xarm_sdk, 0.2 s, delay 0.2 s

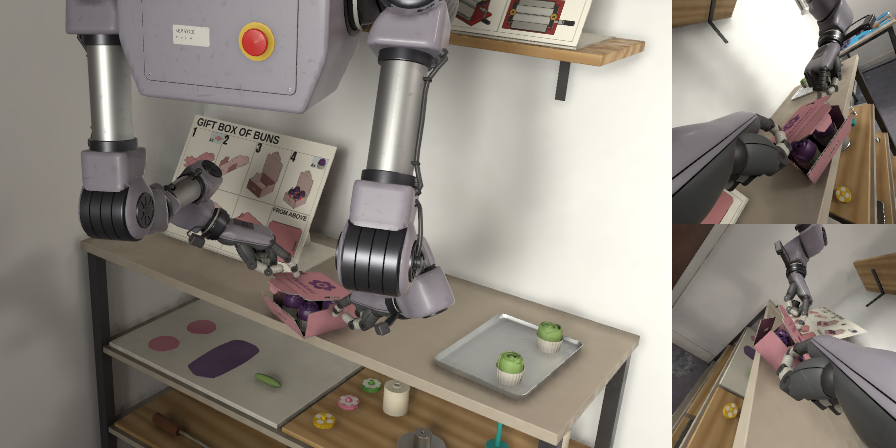R 263 -129 30, 32 18 -93, 49 81 33, 0, tips 32 78 94, 26 110 122, 5 40 64, -11 38 58, -27 36 55. L 334 84 69, 13 -28 -95, -39 87 -30, 0, tips 33 -78 95, 26 -106 123, 5 -40 63, -11 -38 58, -27 -36 55. Base. Camera -1046 -421 764, 90 24 -36, 28 -96 4
right.set_servo_cartesian([262.6, -128.5, 30.0, 160.5, 9.9, 145.1])
right.set_gripper_position(0)
right.move_thumb(32.3, 77.9, 94.4)
right.move_index(26.4, 110.1, 121.7)
right.move_middle(5.0, 40.2, 63.8)
right.move_ring(-11.3, 37.7, 58.4)
right.move_little(-26.9, 36.5, 54.6)
left.set_servo_cartesian([334.5, 84.2, 69.0, -162.3, 0.2, -155.9])
left.set_gripper_position(0)
left.move_thumb(32.7, -77.8, 94.9)
left.move_index(26.0, -105.5, 122.6)
left.move_middle(5.0, -40.3, 63.5)
left.move_ring(-11.3, -37.9, 58.4)
left.move_little(-26.8, -36.1, 54.6)
base.move(0.0, 0.0, 0.0)

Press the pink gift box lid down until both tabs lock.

right.set_servo_cartesian([262.3, -128.3, 29.8, 160.5, 9.8, 145.0])
right.move_thumb(32.3, 77.7, 94.5)
right.move_index(26.4, 110.0, 120.6)
right.move_middle(5.0, 39.8, 64.1)
right.move_ring(-11.0, 37.8, 58.3)
right.move_little(-26.6, 36.6, 54.6)
left.set_servo_cartesian([334.6, 84.1, 69.1, -162.3, 0.2, -155.9])
left.move_thumb(33.0, -78.2, 95.7)
left.move_index(26.0, -106.1, 123.1)
left.move_middle(5.0, -40.3, 63.4)
left.move_ring(-11.1, -38.0, 58.3)
left.move_little(-26.6, -36.3, 55.0)
base.move(0.1, 0.0, 0.0)
